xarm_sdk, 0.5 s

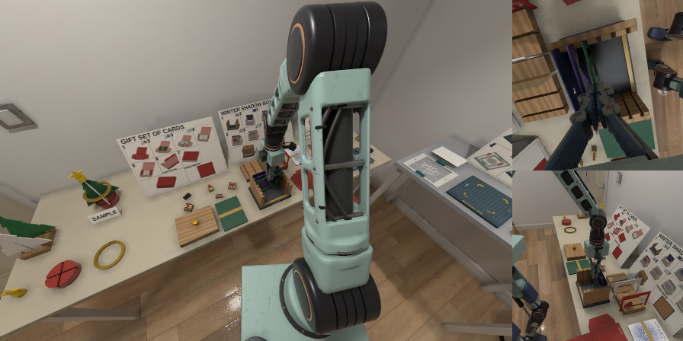R 480 47 127, 0 0 -100, -92 -39 0, 1. Base. Camera -3 131 737, 65 -3 -76, -5 -100 0
arm.set_servo_cartesian([480.0, 47.0, 127.4, -179.9, 0.0, -67.3])
arm.set_gripper_position(5)
base.move(0.0, 0.0, 0.0)

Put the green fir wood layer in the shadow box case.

arm.set_servo_cartesian([479.9, 46.9, 136.7, -179.9, -0.1, -67.3])
arm.set_gripper_position(97)
base.move(-0.1, 0.0, 0.0)
